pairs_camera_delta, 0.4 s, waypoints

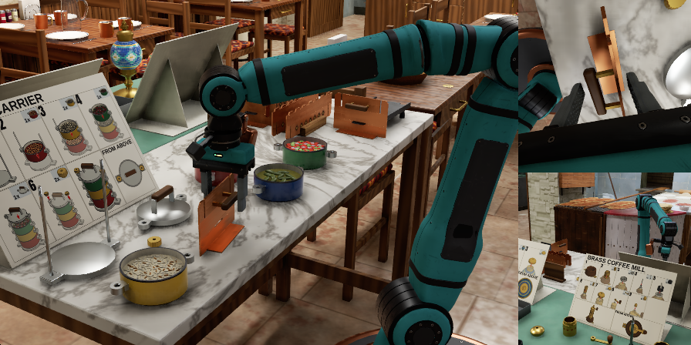R -66 57 1281, 0 92 38, -94 -13 32, 60. Camera 621, 0 -93 -38

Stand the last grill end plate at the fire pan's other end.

position x=+0 y=-2 z=-1 rotation rx=+0.1 ry=-0.3 rz=-0.1 grip=-32
